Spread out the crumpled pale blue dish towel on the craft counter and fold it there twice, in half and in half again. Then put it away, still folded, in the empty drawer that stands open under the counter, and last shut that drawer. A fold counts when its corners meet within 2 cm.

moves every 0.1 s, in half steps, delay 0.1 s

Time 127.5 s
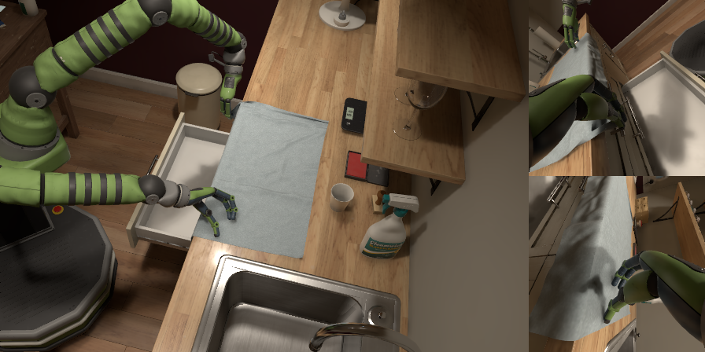C552 R499797430561570462558494581052t515507646i523575644m506575644e361736412 L499811559512599501517497598000t515463645i524455644m507451644e442696539

L502500534497536508500
L504500535497538508500
L506500533497536508500
L506502529497532508500
L505502523497526508500
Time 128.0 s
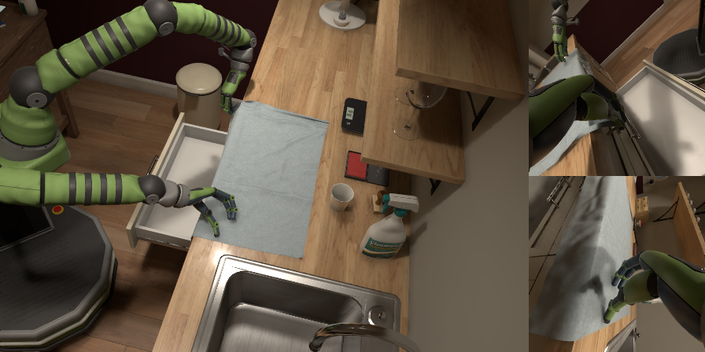C552 R499797430561570462558494581052t515507646i523574644m506575644e361736412 L500812565507600497539500592000t515463645i524455644m507451644e445707542

Ri500500501 L504502517497520506500
L503500510
hold
hold
Ri500501500
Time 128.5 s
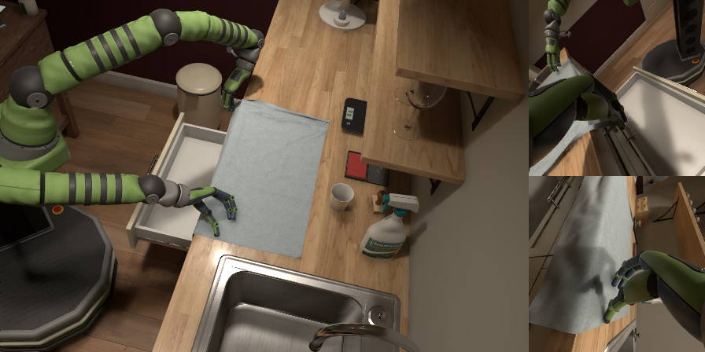C552 R499797431561570462558494582052t515507646i523574644m506575644e361736412 L501812569503600494551503586000t515463645i524455644m507451644e447715544

hold
hold
hold
hold
hold
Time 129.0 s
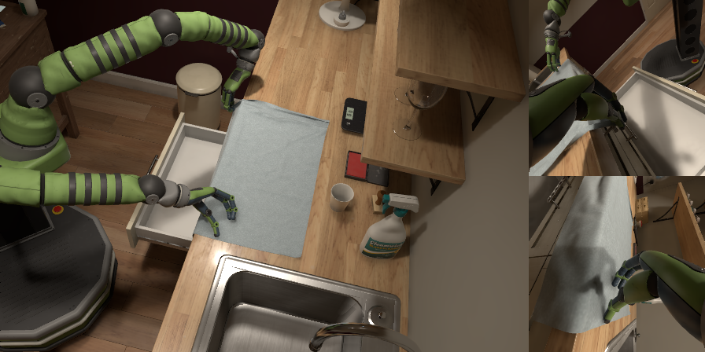C552 R499797430561570462558494582052t515507646i523574644m506575644e361736412 L501812569503600494551503586000t515463645i524455644m507451644e448715544

Ri501501500
hold
Lt501489499i497507496m499503498
Lt500500501i499498499m500498499
Lt500511501i500488499m500491499
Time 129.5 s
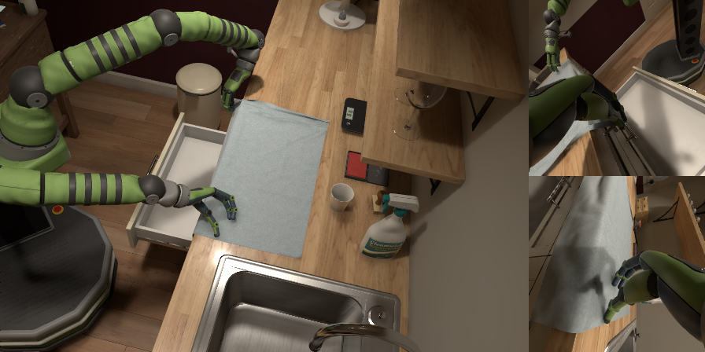C552 R499797430561570462558494582052t515507646i523575644m506575644e361736412 L501812569503600494551503586000t515463645i524455644m506450644e448715544

Ri501500500 Lt500516501i500486500m500490500
Lt501517501i499486500
Lt500508500i499494500
Lt500502500
Li500501500
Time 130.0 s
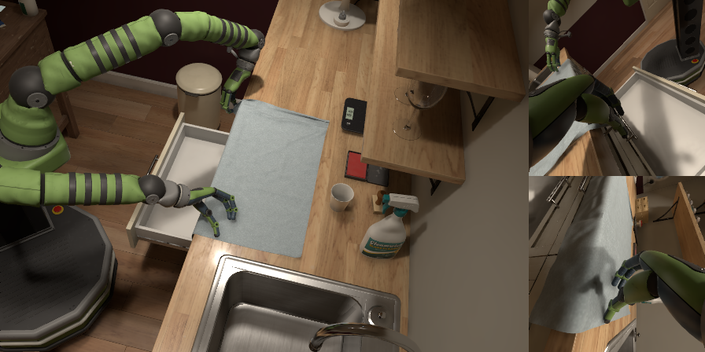C552 R499797430561570462558494581052t515507646i523574643m506575644e361736412 L501812569503600494551503586025t515479647i523439644m506440644e448715544

L498498502500496500500
L499500504502490498500
L503504508504480499500
Ri500500501 L506506515506472497500
L509506523507468495500
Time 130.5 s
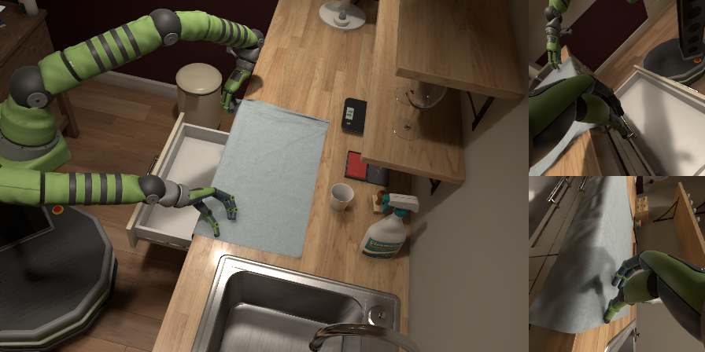C552 R499797430561570462558494581052t515507646i523574643m506575644e361736412 L502813569503600495547502588024t515479647i523440644m506440644e447715544

L510504536509468493500
L511496542509472493500
L506482543509476493500
Ri501501500 L501458536507478493500
L494428528507478495500
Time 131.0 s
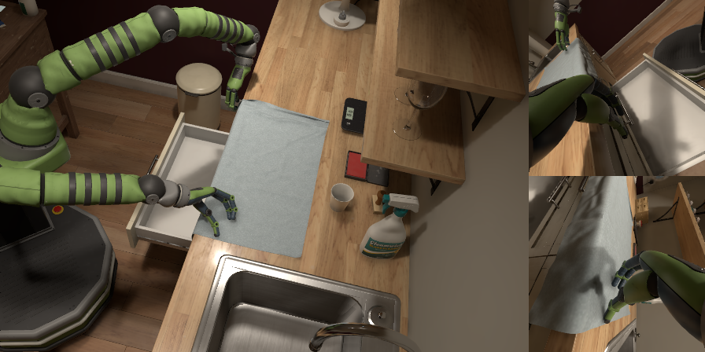C552 R499797430561570462558494582052t515507646i523574644m506575644e361736412 L504813576507600502529496596024t515479647i523440644m506440644e445714546

L490404513505478495500
L488392496505478493500
L489388474503480490500
L493390449502482488500
L495402433500484486500
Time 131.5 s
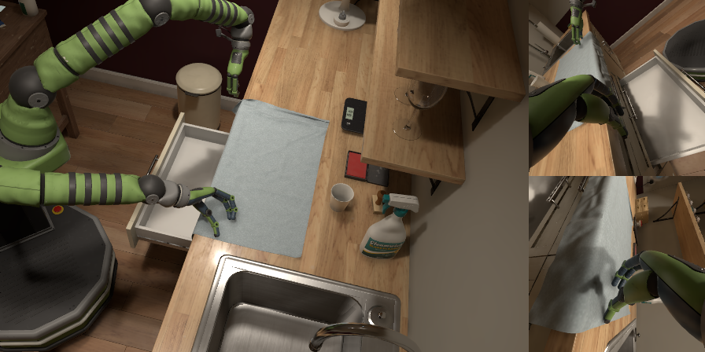C552 R499797430561570462558494581052t515507646i523574644m506575644e361736412 L503797578511599507514491599024t515479647i523440644m506440644e440698544

L496420435498486488500
L496442451499490492500
L498466471
hold
hold
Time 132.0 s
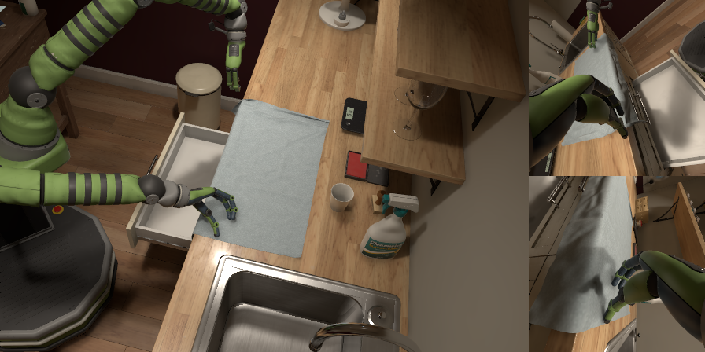C552 R499797430561570462558494581052t515507646i523575644m506575644e361736412 L503782568517598508505491599024t515479647i523440644m506440644e433681537

hold
hold
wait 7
R496496499 L504496486t500506500i500494500m500494500
R494490501 L512496469t500511500i500489500m500488500
R494480503 L528494439t500516499i500484500m500484500
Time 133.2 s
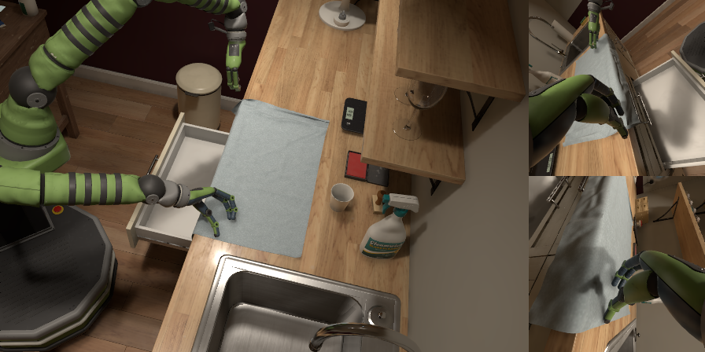C552 R499797430561570462558494581052t515507646i523574644m506575644e361736412 L504782567517598508504491599026t515480647i523439644m506439644e432681537

R489468507500496502500 L539492414t500513499i500487500m500487500
R482460512501490504500i499500500 L550490392500500498500e516492456
R473456519505484507500 L556488378
R466460526507480509500 L559488371
R466464528507478511500 L559486369
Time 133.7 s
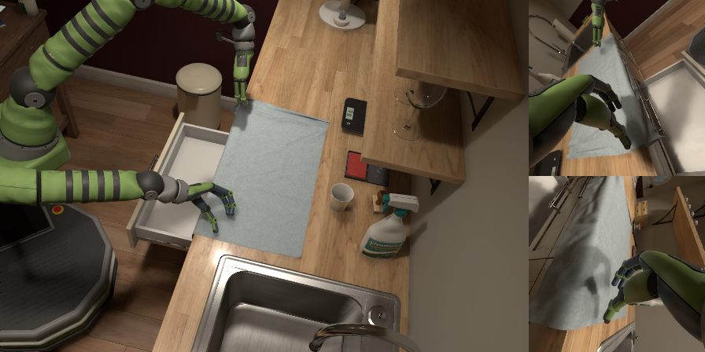C552 R497792432561571464555495584052t515507646i523575644m506575644e360733409 L512781551518598508504491599060t515496646i523422644m506421644e434679530

R471472524505480509500 L559488369
R480482518503486506500 L559488369
R487488510 L559490369
L559490369498500498500
L559496369497502496500
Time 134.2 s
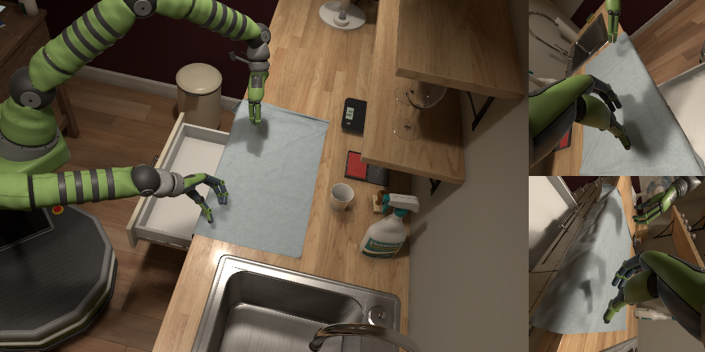C552 R493788437560575474545495589052t515507646i523575644m506575644e359732404 L524779525518598509504491599060t515496646i523422644m506421644e438679521

L557502368495502493500
L555510370493504489500
L555516372494504485500
L555520372492506483500
L555522370492506483500
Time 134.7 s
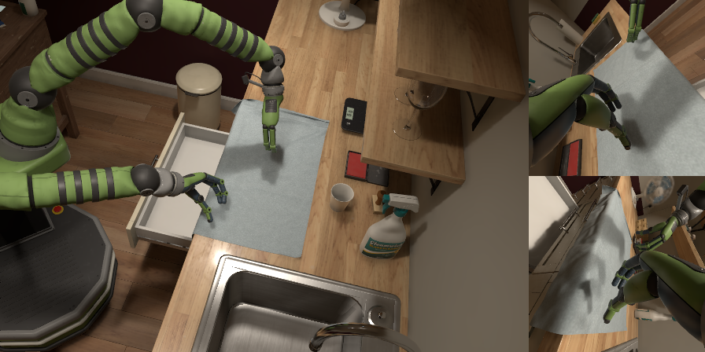C552 R493787437560575474545495589052t515507646i523575644m506575644e359731404 L535780499522597505506493600060t515496646i523422644m506421644e443683513

L553524370490506483500
L553524372490506483500e534546452
R496498499 L553524372490506483500
L553524374490506483500
L550524377492506483500
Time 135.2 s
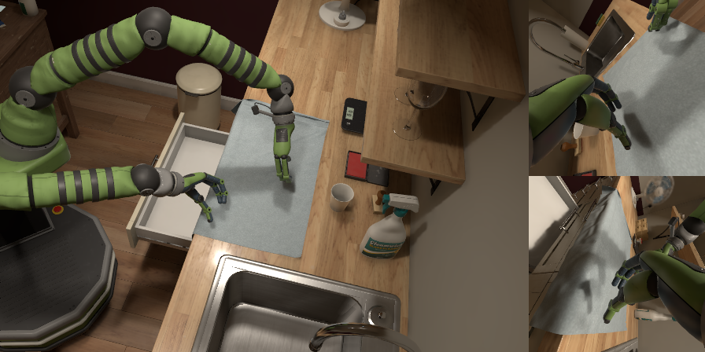C552 R493787437560575474545495589052t515507646i523575644m506575644e359731404 L547785474532595499509498600060t515496646i523422644m506421644e449690505

L547520385492506485500
L538516406494504487500
L527510429495504489500
L515506460
hold
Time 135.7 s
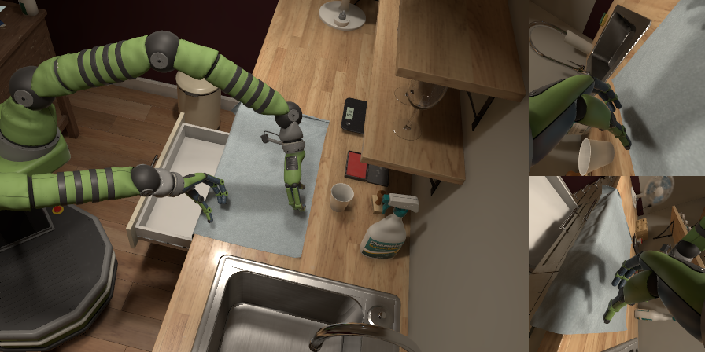C552 R493788437560575474545495589052t515507646i523575644m506575644e359731404 L557789453541591493513502599060t515496646i523421644m506421644e454700497

L501498492498500498500
hold
hold
hold
L496508501
L496518503
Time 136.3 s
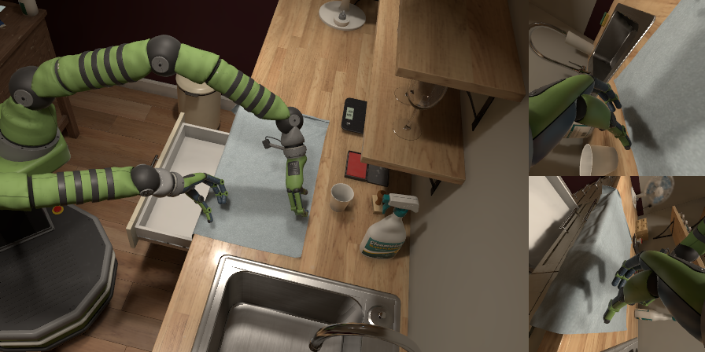C552 R493787437560575474545495589052t515507646i523575644m506575644e359731404 L558790450542590492513503599060t515496646i523422644m506421644e455702496

L496534503
L496540503
L496536503
L496526501
L496514501
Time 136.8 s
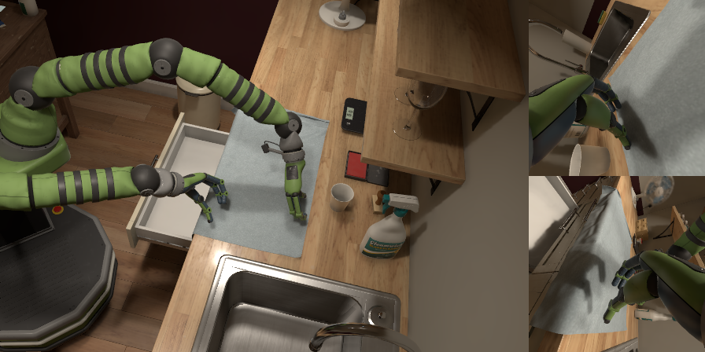C552 R493788437560575474545495589052t515507646i523575644m506575644e359731404 L558796450542590492513503599060t515496646i523422644m506421644e456705496

hold
L498504498
L503504494
L507504489
L512504481t501500500
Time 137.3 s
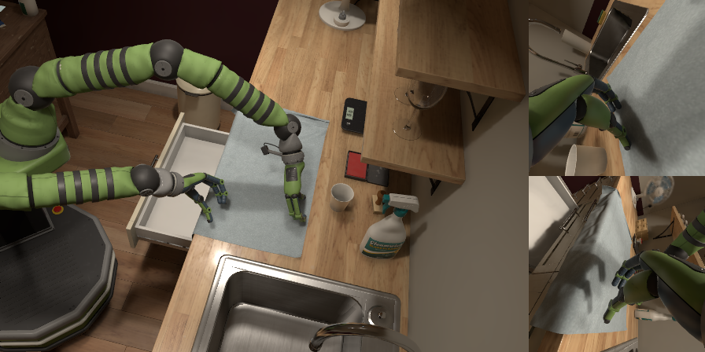C552 R493787437560575474545495589052t515507646i523575644m506575644e359731404 L558797450542590492513503599060t514497646i523423643m506421644e457706496

L515504478i501498501
L516504474
L518504472i501497501
L518504472
L518504472t500499500i501496501
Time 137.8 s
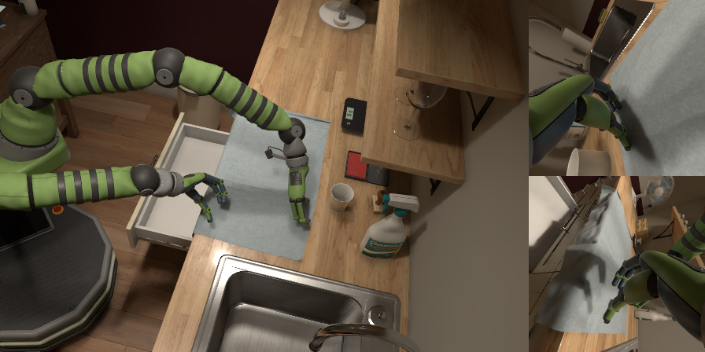C552 R493787437560575474545495589052t515507646i523575644m506575644e359731404 L561797446542590492513503599061t515498645i523424643m506421644e458711493

L515504476t500498500i501495501
L513504479
L510504483i500495501
Li500495501
hold
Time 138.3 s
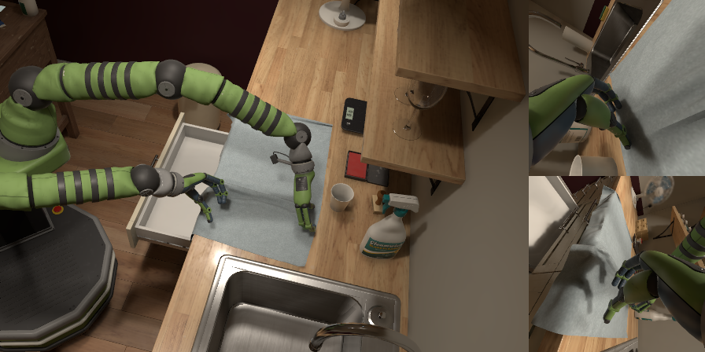C552 R493787437560575474545495589052t515507646i523575644m506575644e359731404 L565797442542590492513503599059t515496645i523422644m506421644e459717489

hold
Lt500501500
hold
hold
hold
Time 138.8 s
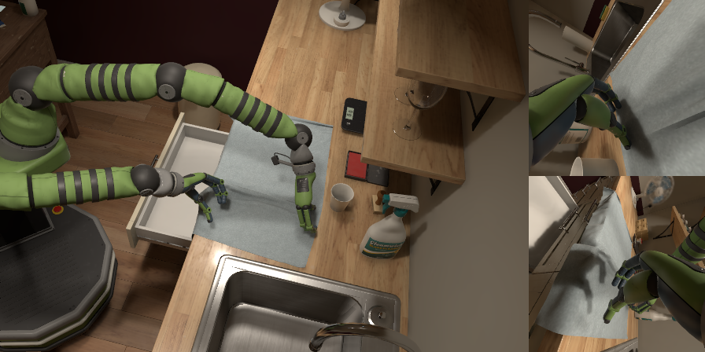C552 R493787437560575474545495589052t515507646i523575644m506575644e359731404 L565797441542590492513503599060t515497645i523421644m506421644e460718488

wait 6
Li501496502
hold
hold
L496506499i501496501
hold
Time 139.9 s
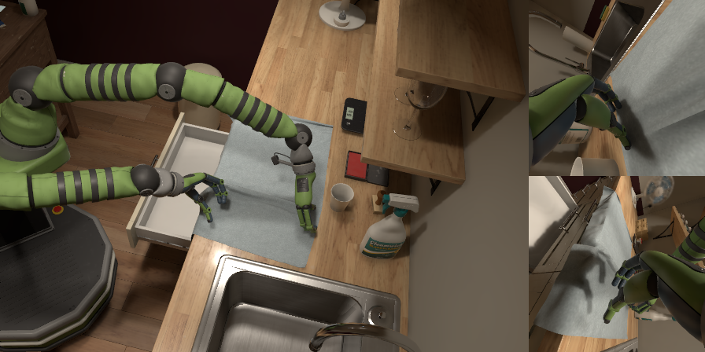C552 R493787437560575474545495589052t515507646i523575644m506575644e359731404 L565797441542590491513503599061t515497645i523422645m506421644e460718489

Li501496500
hold
hold
hold
hold
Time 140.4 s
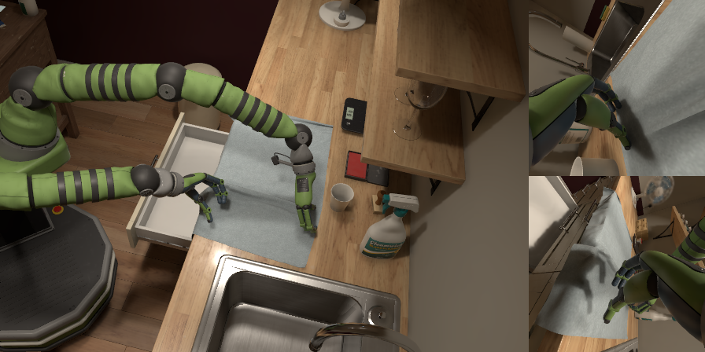C552 R493787437560575474545495589052t515507646i523575644m506575644e359731404 L565797441542590491513503599061t515497645i523421644m506421644e460718489

hold
hold
hold
hold
hold
Li501497500
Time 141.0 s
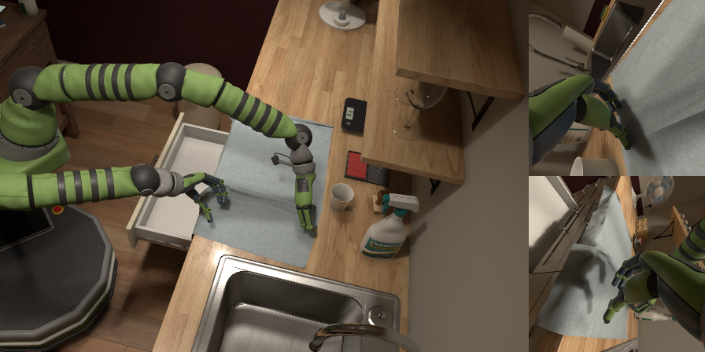C552 R493787437560575474545495589052t515507646i523575644m506575644e359731404 L565797441542590491513503599061t515497645i523421644m506421644e460718489

hold
hold
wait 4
R499512506498498498500 Li500497501
R501528510499498494500
R502546516497496492500
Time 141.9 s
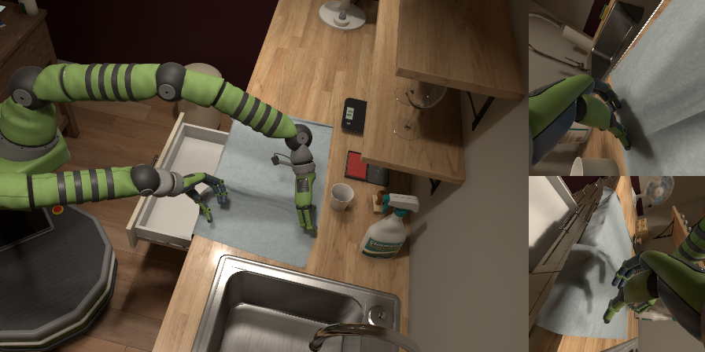C552 R493788437560575474545495589052t515507646i523575644m506575644e359731404 L565797441542590492513503599061t515497645i523421643m506421644e460718488

R502554516497496492500
R500550512499498494500
R499540508 Lt501500500i501498502
R498522502
Li501498501
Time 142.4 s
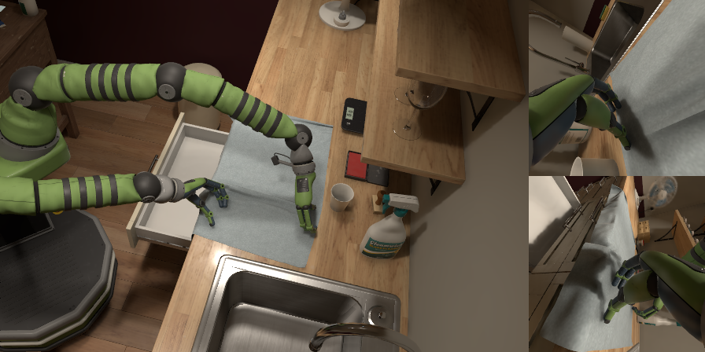C552 R494797439564572474543494590052t515507646i523575644m506575644e359737405 L565797441542590492513503599061t515497645i523421644m506421644e460718488

R495506495i501500500
R495506489
R495506479t501500500
R494506471
R493506463 Lt499500500
